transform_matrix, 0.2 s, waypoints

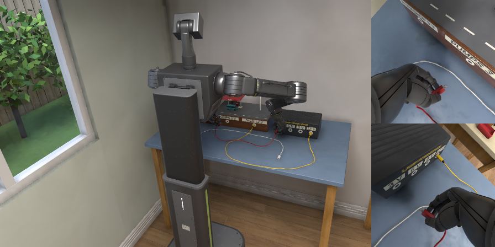R 479 -310 876, 5 41 -91, 10 -91 -41, 8, tips 13 29 104, 20 50 105, 5 50 106, -8 36 47, -18 35 42. L 478 58 876, 1 -64 -77, -10 -77 64, 8, tips 12 -30 104, 19 -50 105, 4 -50 105, -8 -36 47, -18 -35 43. Base. Camera -1128 -675 1806, 76 47 -46, 48 -87 -11
right matrix: 0.994 0.096 0.048 0.479 0.068 -0.908 0.413 -0.310 0.084 -0.407 -0.909 0.876; gripper: 0.008; thumb: 0.013 0.029 0.104; index: 0.020 0.050 0.105; middle: 0.005 0.050 0.106; ring: -0.008 0.036 0.047; little: -0.018 0.035 0.042
left matrix: 0.995 -0.097 0.014 0.478 -0.066 -0.765 -0.640 0.058 0.073 0.636 -0.768 0.876; gripper: 0.008; thumb: 0.012 -0.030 0.104; index: 0.019 -0.050 0.105; middle: 0.004 -0.050 0.105; ring: -0.008 -0.036 0.047; little: -0.018 -0.035 0.043
base: 0.000 0.000 0.000

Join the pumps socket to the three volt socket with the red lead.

right matrix: 0.995 0.000 0.097 0.485 -0.041 -0.905 0.423 -0.317 0.088 -0.425 -0.901 0.848; gripper: 0.000; thumb: 0.015 0.050 0.096; index: 0.018 0.040 0.101; middle: 0.005 0.039 0.100; ring: -0.008 0.035 0.048; little: -0.018 0.034 0.043
left matrix: 0.995 -0.003 0.099 0.485 0.064 -0.743 -0.666 0.050 0.075 0.669 -0.740 0.846; gripper: 0.000; thumb: 0.013 -0.051 0.095; index: 0.018 -0.041 0.102; middle: 0.004 -0.038 0.099; ring: -0.008 -0.035 0.048; little: -0.018 -0.034 0.043
base: 0.000 0.000 -0.001
